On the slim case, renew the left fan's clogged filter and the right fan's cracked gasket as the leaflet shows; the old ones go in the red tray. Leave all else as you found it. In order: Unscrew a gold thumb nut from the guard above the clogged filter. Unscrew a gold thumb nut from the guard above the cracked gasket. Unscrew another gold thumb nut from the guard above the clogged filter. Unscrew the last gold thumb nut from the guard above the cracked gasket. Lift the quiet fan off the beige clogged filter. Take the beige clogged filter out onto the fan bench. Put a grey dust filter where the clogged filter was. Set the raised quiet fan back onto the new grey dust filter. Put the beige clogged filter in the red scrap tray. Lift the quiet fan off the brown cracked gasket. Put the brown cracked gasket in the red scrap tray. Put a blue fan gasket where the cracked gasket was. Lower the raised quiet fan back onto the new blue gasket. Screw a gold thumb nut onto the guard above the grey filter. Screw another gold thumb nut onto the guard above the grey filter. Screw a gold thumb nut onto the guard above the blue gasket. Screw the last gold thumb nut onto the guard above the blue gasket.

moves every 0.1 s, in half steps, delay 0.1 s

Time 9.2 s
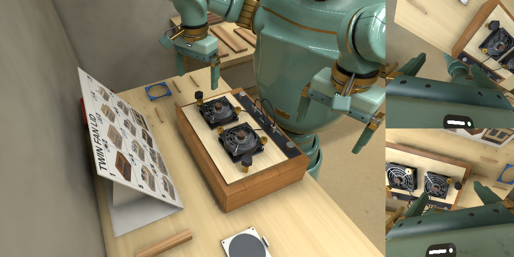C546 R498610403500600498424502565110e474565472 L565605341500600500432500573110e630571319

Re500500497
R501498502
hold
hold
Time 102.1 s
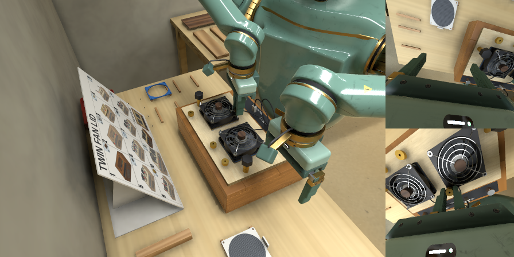C546 R527630390500600500475500597017e494546449 L543621326500600499460500592107e615566322

R500500503500400500500
R500500503500390500500
R500500503500388500500
R500500503500388500500
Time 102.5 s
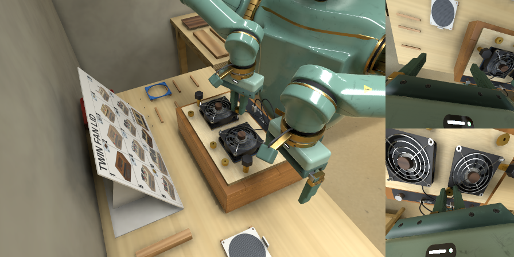C546 R526630391500600500413500550017e487556448 L543621326500600499460500592107e615566322

R501500502500390500500
R501500502500392500500
R501500502500390500500
R501500502500388500500
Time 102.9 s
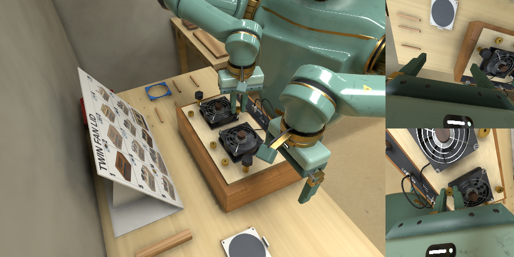C546 R526630391500600500405500468017e481567447 L543621326500600499460500592107e615566322

R503500500500388500500
R503500500500390500500
R504500502500392500500e491556487
R504500502500390500500
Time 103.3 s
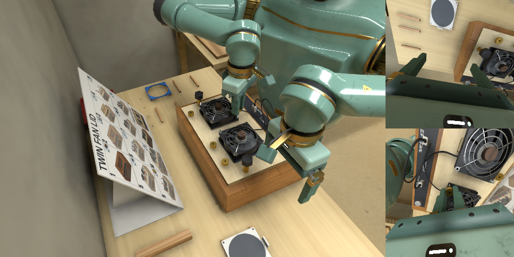C546 R526630390499600500461500408017e478578445 L543621326500600499460500592107e615566322

R505498503500388500500
R505498503500390500500
R507498505500388500500e501552486
R507498505500388500500
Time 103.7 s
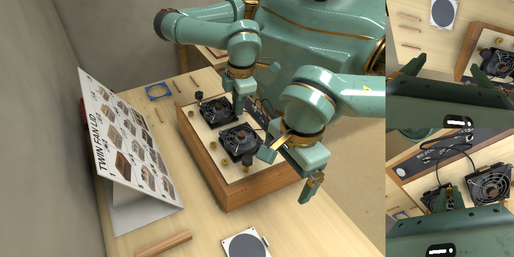C546 R526630390499600499543500410017e478589443 L543621326500600499460500592107e615566322

R507498505502388499500
R507498505502390499500e505530490
R507498505502390499500e503514495
R505498506500390500500e502502499
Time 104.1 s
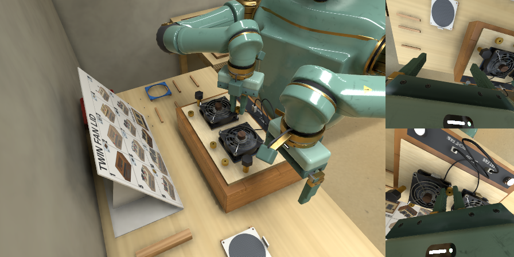C546 R526630390500600499596500472017e479596441 L543621326500600499460500592107e615566322

R505498506500388500500e498496504
R504500507503388500500e500498500
R502500506503388500500e500498500
R502500506501390502500e500498500
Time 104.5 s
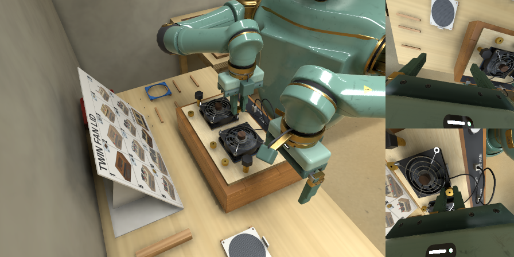C546 R526630390500600499584500554017e479596441 L543621326500600499460500592107e615566322

R502500506501416502500e500500500
R501500504503460500500
hold
R501500504500500500500
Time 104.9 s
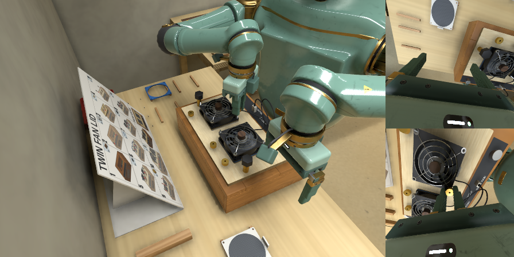C546 R527630390500600499557500582017e479596441 L543621326500600499460500592107e615566322

hold
hold
R501500504500500500514
R501500504500500500511
hold
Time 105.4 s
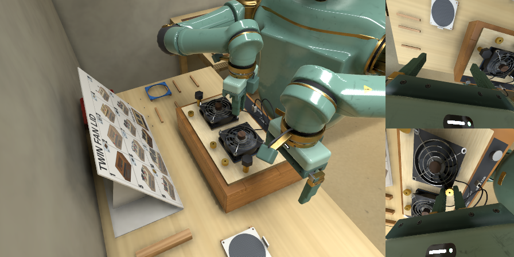C546 R526630391500600499557500582028e479597441 L543621326500600499460500592107e615566322

hold
R501498502500526500500
R501498502500572500500
R501498502500602500500
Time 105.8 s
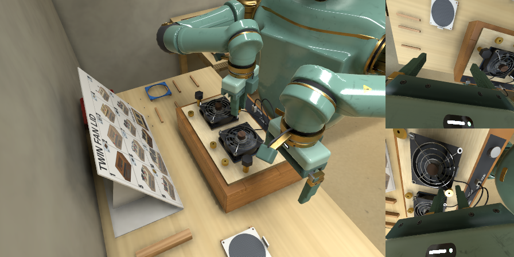C546 R527630391500600499576500565028e478593442 L543621326500600499460500592107e615566322

R500498500500610500500
R500498500500610500500
R500498500500610500500
R500498500499610498500
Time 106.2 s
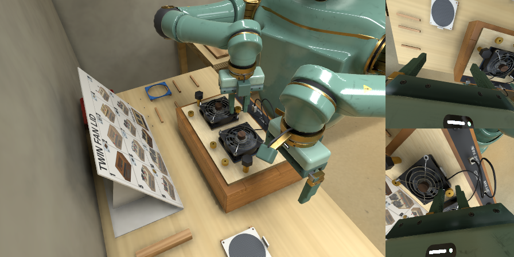C546 R526630391499600500599501487028e478581444 L543621326500600499460500592107e615566322

R501500502499610498500
R501500502500610500500
R501500502500610500500
R501498502500612500500
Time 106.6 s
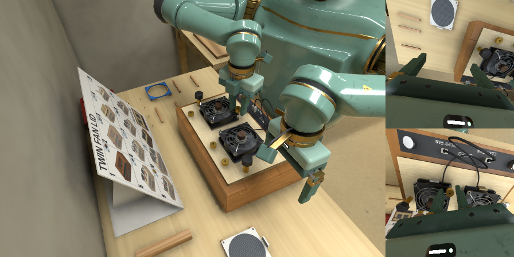C546 R526630390500600500556500417028e480570446 L543621326500600499460500592107e615566322

R501498502500610500500
R501498502500608500500
R501498502500610500500
R501498502500612500500
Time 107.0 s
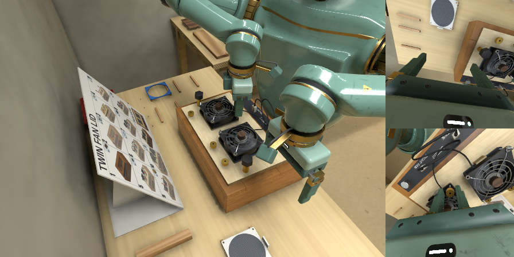C546 R526630391499600500475500403028e485560448 L543621326500600499460501592107e615566322

R503498500499610498500
R503498500500610500500
R501498502500608500500
R498498501500610500500
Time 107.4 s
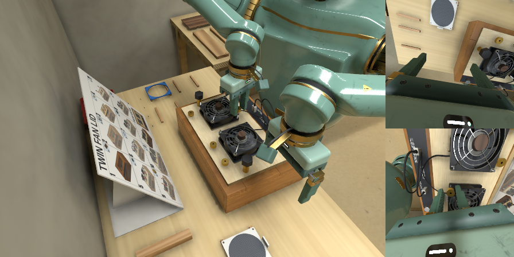C546 R527630391500600500411500455028e492549449 L543621326500600499460501592107e615566322

R498498501500610500500e532464504
R500498500500610500500e517482501
R501498502500610500500e501498502
R503498503500610500500e498500501
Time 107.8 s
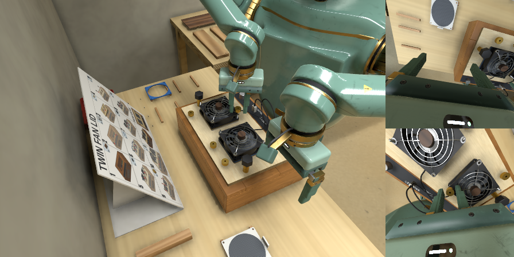C546 R527630391500600500407500537028e496545449 L543621326500600499460501592107e615566322

R503500503500610500500e498500501
R501500502500610500500e497500503
R500500500500610500500e498500501
R500498500500584500500e500498503
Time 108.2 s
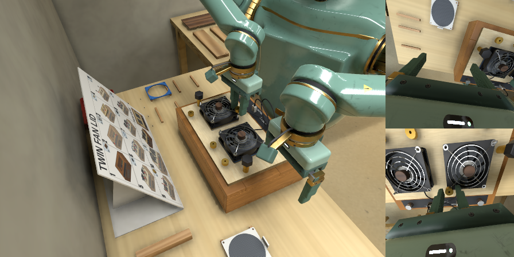C546 R527630391500600501466500594028e496545449 L543621326500600499460500592107e615566322

R501498502498540501500
hold
hold
hold
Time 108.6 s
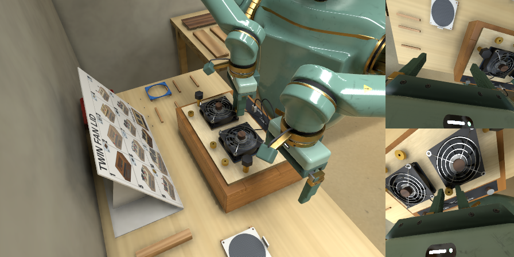C546 R527630391500600500483500599028e496544449 L543621326500600499460500592107e615566322

R500500500500500500472
hold
hold
hold
R500498503502474499500
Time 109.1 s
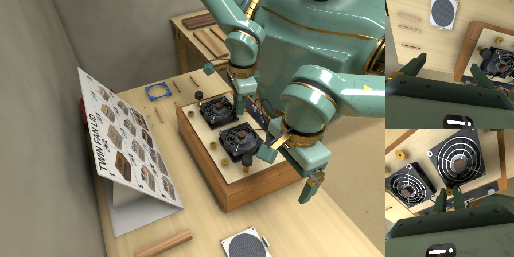C546 R527630391500600500483500599017e496544449 L543621326500600499460500592107e615566322

R500498503502428499500
R500498503500400500500
R500498503500390500500
R498498501500388500500
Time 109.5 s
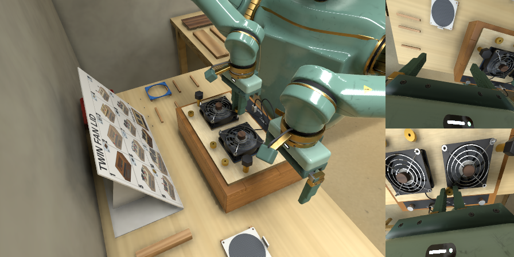C546 R527630391500600500433500574017e489553449 L543621326500600499460500592107e615566322

R498498501500390500500
R500498500500390500500
R500500500500390500500
R503500500500390500500
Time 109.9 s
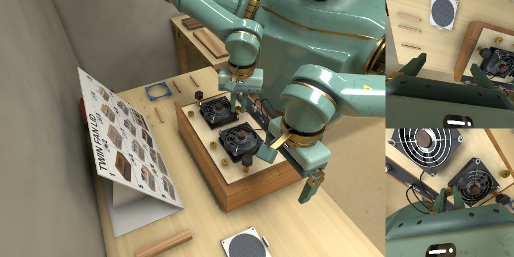C546 R526630391500600500400500499017e483564447 L543621326500600499460500592107e615566322

R503500500500392500500
R503500500500390500500
R504500502500388500500
R504500502500390500500e489556488
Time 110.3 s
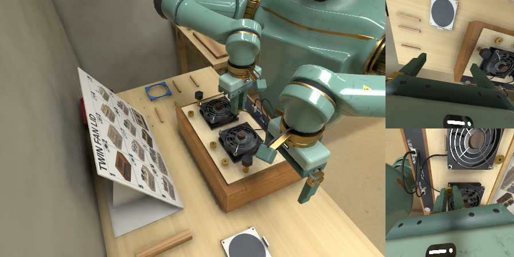C546 R526630391499600500435499424017e479574446 L543621326500600499460500592107e615566322

R506500500500392500500
R505500503500390500500
R505500503502388499500
R507500505502390499500
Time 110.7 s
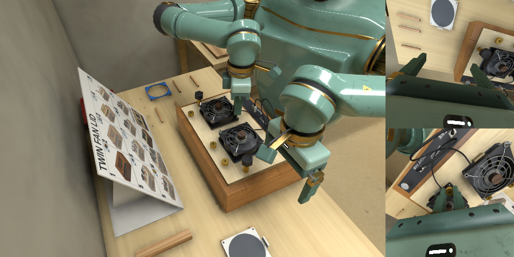C546 R526630390499600499513500401017e478585443 L543621326500600499460500592107e615566322

R507500505500390500500e502552487
R507500505500390500500e504554486
R505500506502388499500e503536492
R505500506502388499500e502514496
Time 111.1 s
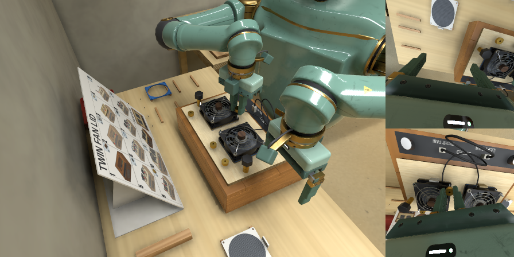C546 R526630390499600499582500443017e478595441 L543621326500600500460500592107e615566322

R505500506502388499500e502502499
R504500507502388499500e500498500
R504500507501388502500e500500500
R502500506501390502500e500500500
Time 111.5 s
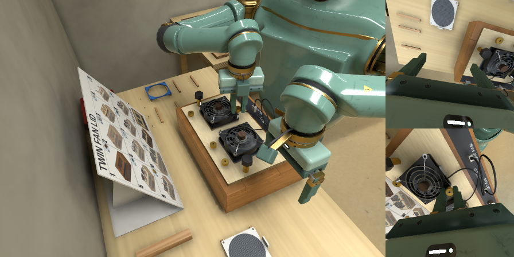C546 R526630390500600499597500525017e479596441 L543621326500600500460500592107e615566322

R501500507501390502500e500500500
R501500507501414502500
R500500506501460502500
R500500506501490502500
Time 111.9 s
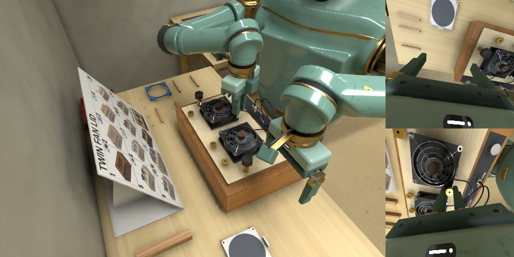C546 R527630390500600499558500581017e479597440 L543621326500600500460500592107e615566322

hold
hold
R500500506501502502515
R500500506501502502511
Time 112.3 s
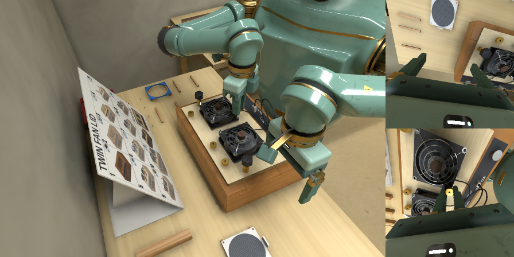C546 R527630390500600499557500582019e479597441 L543621326500600499460500592107e615566322

R501500504
hold
R503500500500526500500
R501500502500570500500
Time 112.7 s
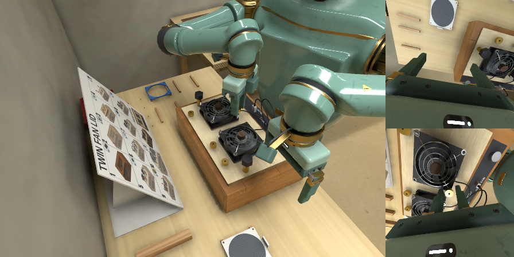C546 R526630391500600500560500580028e479596441 L543621326500600499460500592107e615566322

R501498502500600500500
R500496500500610500500
R500498500499610498500
R501498502499610498500
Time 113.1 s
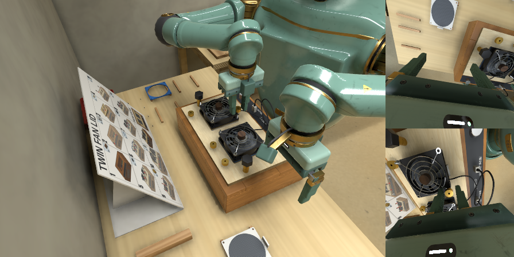C546 R526630391500600500598500519028e478585443 L543621326500600499460500592107e615566322

R501498502500612500500
R501498502500612500500
R501498502500610500500
R500498503500610500500
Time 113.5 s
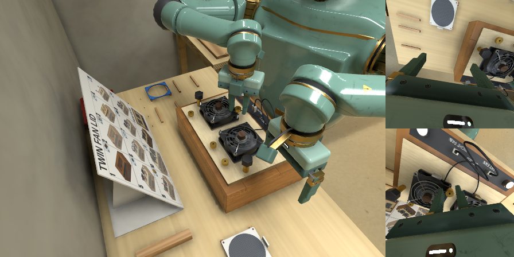C546 R527630391500600500579500438028e479574446 L543621326500600499460500592107e615566322

R500498500500610500500
R500498500500610500500
R501498502500610500500
R501498502500610500500
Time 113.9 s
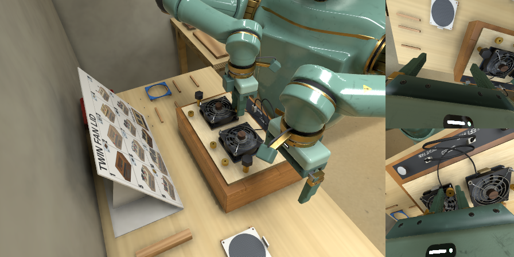C546 R526630391500600500506500400028e483563447 L543621326500600499460500592107e615566322

R501500502500610500500
R501498502500610500500
R503498500500610500500
R500498500500610500500
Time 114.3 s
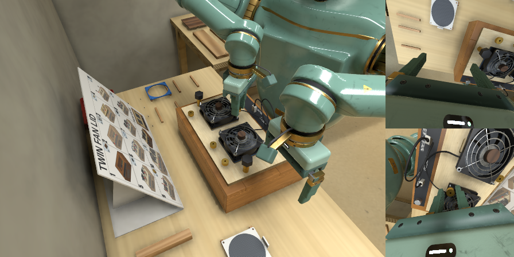C546 R527630391500600500430500429028e489552448 L543621326500600499460501592107e615566322

R500498500500610500500
R500498500498610501500e530464503
R501498502498610501500e518480503
R501500502499610498500e506494500
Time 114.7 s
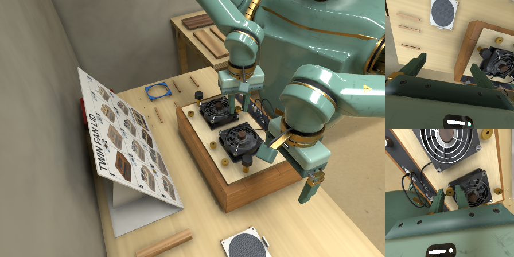C546 R526630391499600500400499506028e496545449 L543621326500600499460500592107e615566322

R500498500499610498500e498502501
R500498503500610500500e500500500
R500498503500610500500e500500500
R501498502500610500500e500500500
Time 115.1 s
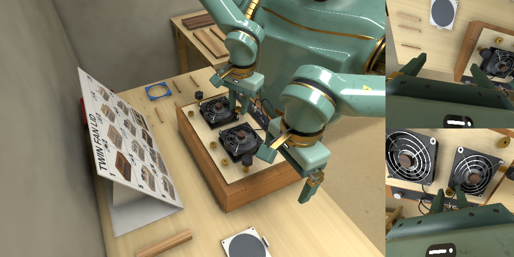C546 R526630391500600500438500579028e496545449 L543621326500600499460501592107e615566322

R500500500500584500500
R500500500500540500500
hold
hold
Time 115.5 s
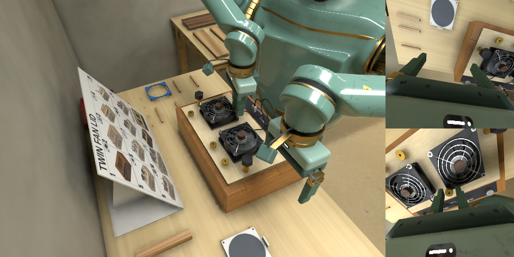C546 R526630391500600500483500599028e497543449 L543621326500600499460500592107e615566322

hold
R500500500500500500472
hold
hold
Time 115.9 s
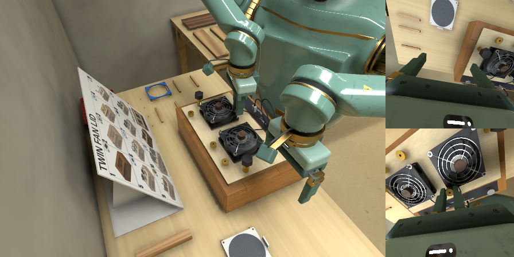C546 R526630390500600500483500599017e497544449 L543621326500600499460500592107e615566322

hold
R500498503500474500500
R500500503500430500500
R500500503500400500500
R501498502500390500500
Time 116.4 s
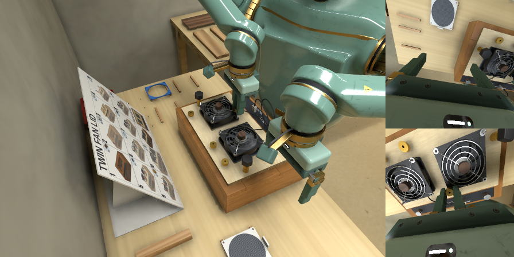C546 R526630391500600500451500587017e492549449 L543621326500600499460500592107e615566322

R501498502500388500500
R501498502500390500500
R503498503500388500500
R503498503500390500500
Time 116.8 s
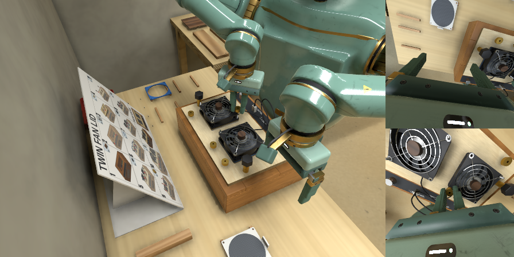C546 R526630391499600500402500520017e484560448 L543621326500600499460500592107e615566322

R503498500500390500500
R503500500500390500500
R503500500500390500500
R503500500500390500500e487556488
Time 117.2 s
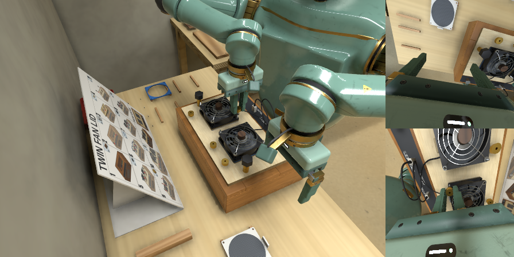C546 R526630391500600500420499440017e480571446 L543621326500600499460501592107e615566322

R503500500500390500500
R503500500500390500500
R504500502500390500500
R503500503500388500500e496552490
